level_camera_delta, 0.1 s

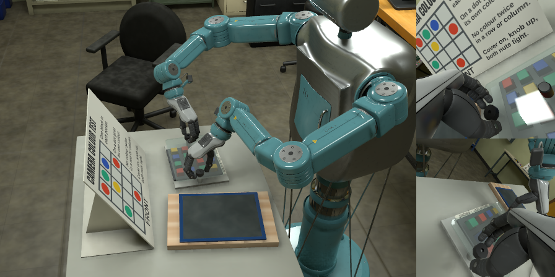R -51 971 1314, 0 100 0, 54 0 -84, 33, tips 15 23 124, 24 71 125, 7 70 125. L -10 971 1129, 0 100 1, 86 0 51, 33, tips 15 -23 124, 24 -70 125, 6 -70 125. Base. Camera 1024, 1 60 80, 100 -2 0

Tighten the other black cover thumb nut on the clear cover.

R502500500500460500500t500500500i500500500m500500500 L501500501499460499501t500500500i500500500m500500500 B500500500
